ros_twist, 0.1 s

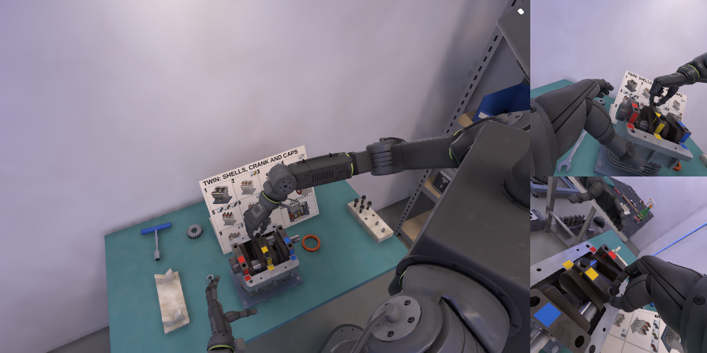R 494 34 226, 0 0 -100, 29 96 0, 8, tips 9 25 104, 16 55 105, 6 38 58, -8 34 52, -18 33 48. L 416 206 227, 13 -92 -36, -98 -7 -20, 81, tips 12 25 95, 18 -104 95, 3 -104 96, -10 -104 93, -24 -101 75. Base. Camera 137 363 976, 48 -50 -72, -75 -66 -4

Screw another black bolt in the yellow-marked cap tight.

right_twist: {linear: {x: 0.000, y: 0.000, z: 0.000}, angular: {x: 0.00, y: 0.00, z: 0.00}}
right_gripper: {position: 0.001}
right_thumb: {thumb_x: 0.000, thumb_y: 0.018, thumb_z: 0.003}
right_index: {index_x: 0.008, index_y: -0.021, index_z: 0.003}
right_middle: {middle_x: 0.000, middle_y: 0.000, middle_z: 0.000}
right_ring: {ring_x: 0.000, ring_y: 0.000, ring_z: 0.000}
right_little: {little_x: 0.000, little_y: 0.000, little_z: 0.000}
left_twist: {linear: {x: 0.000, y: 0.000, z: 0.000}, angular: {x: 0.00, y: 0.00, z: 0.00}}
left_gripper: {position: 0.081}
left_thumb: {thumb_x: 0.000, thumb_y: 0.000, thumb_z: 0.000}
left_index: {index_x: 0.000, index_y: 0.000, index_z: 0.000}
left_middle: {middle_x: 0.000, middle_y: 0.000, middle_z: 0.000}
left_ring: {ring_x: 0.000, ring_y: 0.000, ring_z: 0.000}
left_little: {little_x: 0.000, little_y: 0.000, little_z: 0.000}
cmd_vel: {linear: {x: 0.000, y: 0.000}, angular: {z: 0.00}}
